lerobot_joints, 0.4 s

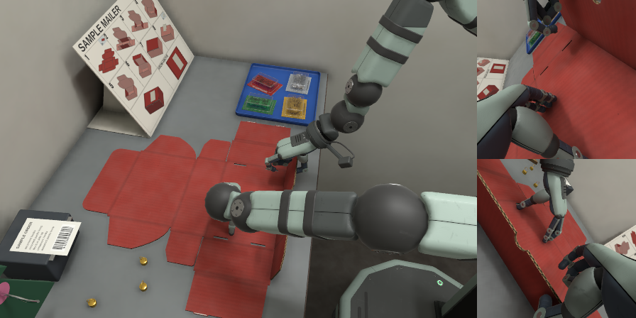R joints 128 -7 18 114 12 30 1, 513 -69 818, 11 2 -99, 97 22 11, 28, tips 13 11 90, 13 68 91, 5 37 62, -8 34 56. L joints 94 5 27 46 -13 -42 -74, 616 40 774, 1 -1 -100, -19 98 -2, 81, tips 13 10 103, 18 -89 104, 4 -90 105, -11 -90 102. Torso joints 669. Base. Camera 508 538 1504, 13 -67 -73, -98 -21 2
{"right_j1.pos": 127.7, "right_j2.pos": -6.5, "right_j3.pos": 18.4, "right_j4.pos": 114.5, "right_j5.pos": 11.6, "right_j6.pos": 29.9, "right_j7.pos": 0.9, "right_grip.pos": 35, "right_thumb_x.pos": 13.0, "right_thumb_y.pos": 11.4, "right_thumb_z.pos": 90.3, "right_index_x.pos": 13.1, "right_index_y.pos": 67.7, "right_index_z.pos": 91.4, "right_middle_x.pos": 5.2, "right_middle_y.pos": 36.6, "right_middle_z.pos": 62.2, "right_ring_x.pos": -8.2, "right_ring_y.pos": 33.7, "right_ring_z.pos": 55.5, "left_j1.pos": 93.8, "left_j2.pos": 4.8, "left_j3.pos": 27.5, "left_j4.pos": 46.2, "left_j5.pos": -13.3, "left_j6.pos": -42.1, "left_j7.pos": -73.9, "left_grip.pos": 100, "left_thumb_x.pos": 12.7, "left_thumb_y.pos": 10.5, "left_thumb_z.pos": 103.2, "left_index_x.pos": 17.7, "left_index_y.pos": -89.0, "left_index_z.pos": 104.3, "left_middle_x.pos": 3.9, "left_middle_y.pos": -89.6, "left_middle_z.pos": 105.0, "left_ring_x.pos": -10.6, "left_ring_y.pos": -90.1, "left_ring_z.pos": 102.1, "t1.pos": 669.2, "forward.pos": 0.0, "left.pos": 0.0, "turn_left.pos": 0.0}

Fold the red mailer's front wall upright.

{"right_j1.pos": 124.9, "right_j2.pos": -5.8, "right_j3.pos": 17.0, "right_j4.pos": 100.3, "right_j5.pos": 9.6, "right_j6.pos": 11.4, "right_j7.pos": -3.1, "right_grip.pos": 34, "right_thumb_x.pos": 13.1, "right_thumb_y.pos": 11.3, "right_thumb_z.pos": 90.1, "right_index_x.pos": 13.1, "right_index_y.pos": 67.1, "right_index_z.pos": 91.3, "right_middle_x.pos": 5.2, "right_middle_y.pos": 36.6, "right_middle_z.pos": 62.1, "right_ring_x.pos": -8.2, "right_ring_y.pos": 33.6, "right_ring_z.pos": 56.2, "left_j1.pos": 93.3, "left_j2.pos": 4.3, "left_j3.pos": 27.3, "left_j4.pos": 45.4, "left_j5.pos": -12.7, "left_j6.pos": -42.5, "left_j7.pos": -73.8, "left_grip.pos": 100, "left_thumb_x.pos": 12.6, "left_thumb_y.pos": 10.3, "left_thumb_z.pos": 103.3, "left_index_x.pos": 17.8, "left_index_y.pos": -89.0, "left_index_z.pos": 104.3, "left_middle_x.pos": 2.1, "left_middle_y.pos": -89.6, "left_middle_z.pos": 105.9, "left_ring_x.pos": -10.6, "left_ring_y.pos": -90.1, "left_ring_z.pos": 102.1, "t1.pos": 668.9, "forward.pos": -0.1, "left.pos": 0.0, "turn_left.pos": 0.0}
